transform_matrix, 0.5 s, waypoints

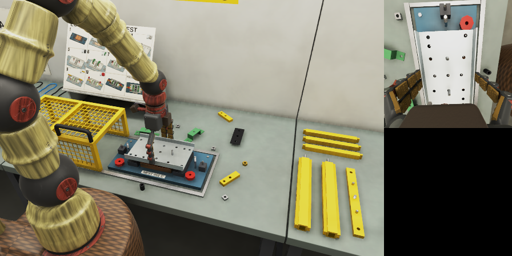R 407 -125 884, -1 0 -100, -100 6 1, 129. Camera -364 -461 1603, 77 22 -60, 25 -97 -2
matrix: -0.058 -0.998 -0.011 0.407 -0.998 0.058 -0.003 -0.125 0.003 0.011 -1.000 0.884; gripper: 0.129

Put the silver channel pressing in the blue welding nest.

matrix: -0.058 -0.998 -0.010 0.407 -0.998 0.058 -0.001 -0.124 0.001 0.010 -1.000 0.869; gripper: 0.121
